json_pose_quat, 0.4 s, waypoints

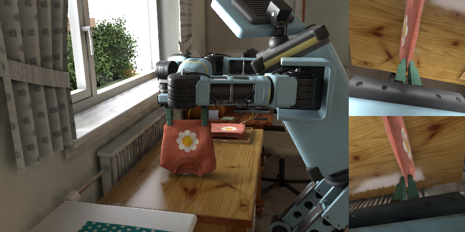R 523 53 218, -2 0 -100, 0 100 0, 7. L 384 48 219, 2 0 -100, -1 -100 0, 7. Base. Camera 123 1335 586, 28 -93 -25, -96 -27 -5
{"right": {"position": [0.523, 0.053, 0.218], "rotation": [0.011, 0.002, -1.000, 0.002], "gripper": 0.007}, "left": {"position": [0.384, 0.048, 0.219], "rotation": [0.001, 1.000, -0.004, 0.008], "gripper": 0.007}, "base": [0.000, 0.000, 0.000]}

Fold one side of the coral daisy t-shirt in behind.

{"right": {"position": [0.524, 0.028, 0.193], "rotation": [0.010, 0.003, -1.000, 0.001], "gripper": 0.005}, "left": {"position": [0.385, 0.024, 0.194], "rotation": [0.000, 1.000, -0.003, 0.008], "gripper": 0.006}}
